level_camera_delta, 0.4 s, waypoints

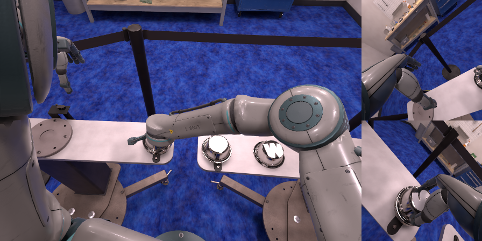R -93 638 386, -1 100 0, -22 0 97, 78, tips 15 2 123, 24 95 122, 6 95 123, -8 29 69, -17 30 60. L -288 360 413, 0 100 0, 4 0 -100, 93, tips 15 10 122, 21 -103 119, 4 -105 123, -13 -106 119, -28 -102 98. Camera 696, 0 81 58, 100 0 0

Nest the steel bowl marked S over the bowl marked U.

R500498501500500500485t501532496i498488502m500481498r500500494l500501498 L500500501
